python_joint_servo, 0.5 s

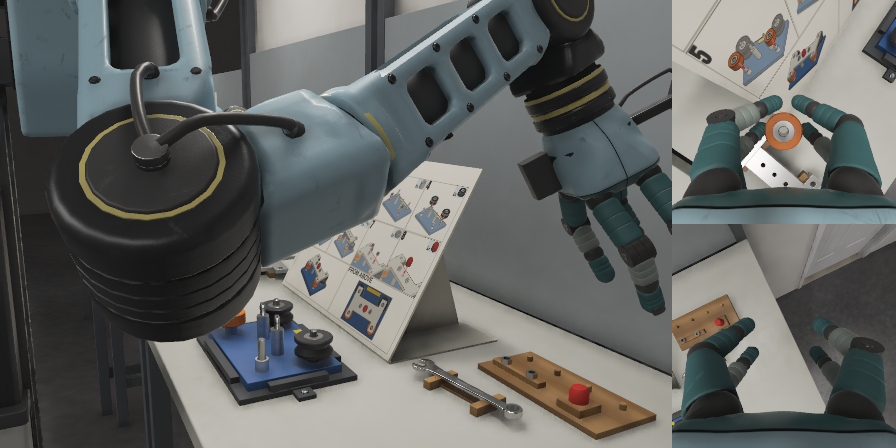R joints -19 45 26 133 -142 95 -54, 403 -425 225, 42 -20 -88, -42 -91 0, 59, tips 19 -38 131, 19 38 131, -19 38 131, -19 -38 131. L joints -40 69 20 113 -90 55 -142, 387 354 124, 28 -42 -86, -83 -55 0, 8, tips 19 15 128, 19 -9 126, -19 -27 131, -19 27 131. Torso joints 842. Base. Camera -11 -735 353, 42 89 -19, 90 -43 0
right.servo_j([-0.325, 0.783, 0.446, 2.316, -2.477, 1.660, -0.943])
right.gripper.move(0.059)
right.move_thumb(0.019, -0.038, 0.131)
right.move_index(0.019, 0.038, 0.131)
right.move_middle(-0.019, 0.038, 0.131)
right.move_ring(-0.019, -0.038, 0.131)
left.servo_j([-0.705, 1.203, 0.353, 1.967, -1.566, 0.968, -2.477])
left.gripper.move(0.008)
left.move_thumb(0.019, 0.015, 0.128)
left.move_index(0.019, -0.009, 0.126)
left.move_middle(-0.019, -0.027, 0.131)
left.move_ring(-0.019, 0.027, 0.131)
torso.move(0.842)
base.move(0.000, 0.000, 0.000)

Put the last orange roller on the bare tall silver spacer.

right.servo_j([-0.326, 0.782, 0.447, 2.317, -2.476, 1.660, -0.943])
left.servo_j([-0.277, 1.287, -0.190, 2.202, -1.645, 1.016, -2.509])
left.move_middle(-0.019, -0.008, 0.126)
left.move_ring(-0.019, 0.008, 0.125)
